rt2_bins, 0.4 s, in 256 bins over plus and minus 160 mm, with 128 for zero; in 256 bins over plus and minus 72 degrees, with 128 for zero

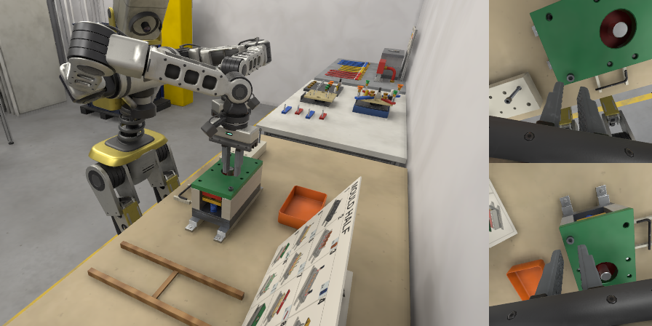R 499 -171 1043, 0 0 -100, -100 -3 0, 21. L 394 -1 1043, 0 0 -100, -47 -88 0, 20. Base. Camera 832 -778 1436, -39 79 -47, 88 47 6

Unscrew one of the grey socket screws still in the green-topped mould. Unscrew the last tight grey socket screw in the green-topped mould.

0 128 128 115 128 127 116 207 128 128 116 128 127 112 208 128 128 128
